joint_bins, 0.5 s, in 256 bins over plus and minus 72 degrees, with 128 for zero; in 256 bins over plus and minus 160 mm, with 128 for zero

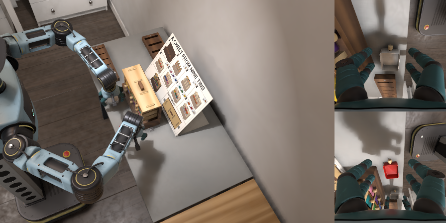R joints 108 56 -117 106 102 -68 -130, 475 -221 114, 3 16 -99, -100 9 -2, 71, tips 19 -44 131, 19 43 131, -19 43 131, -19 -43 131. L joints 83 17 -95 90 77 -89 69, 469 35 68, 8 13 -99, -99 10 -7, 71, tips 19 44 131, 19 -43 131, -19 -43 131, -19 43 131. Torso joints 653. Base. Camera 283 -779 1352, 27 43 -86, 91 -41 8

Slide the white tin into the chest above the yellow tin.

127 127 129 125 129 125 119 163 128 128 128 128 128 128 128 128 128 128 128 128 128 128 128 128 128 128 128 162 128 128 128 128 128 128 128 128 128 128 128 128 128 128 128 128
